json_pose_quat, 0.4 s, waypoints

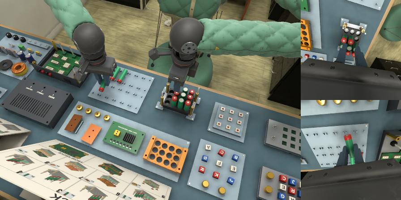R 768 -121 55, -1 1 -100, 16 -99 -1, 17. L 722 146 113, 1 0 -100, -100 -1 -1, 24. Base. Camera 1134 222 698, -47 -21 -86, -38 93 -1
{"right": {"position": [0.768, -0.121, 0.055], "rotation": [0.004, -0.997, -0.081, 0.002], "gripper": 0.017}, "left": {"position": [0.722, 0.146, 0.113], "rotation": [0.001, -0.709, 0.705, -0.004], "gripper": 0.024}, "base": [0.000, 0.000, 0.000]}

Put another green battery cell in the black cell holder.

{"right": {"position": [0.765, -0.115, 0.075], "rotation": [0.003, -0.920, -0.392, 0.002], "gripper": 0.000}, "left": {"position": [0.722, 0.147, 0.135], "rotation": [-0.003, -0.706, 0.708, -0.001], "gripper": 0.032}, "base": [0.000, 0.000, -0.001]}
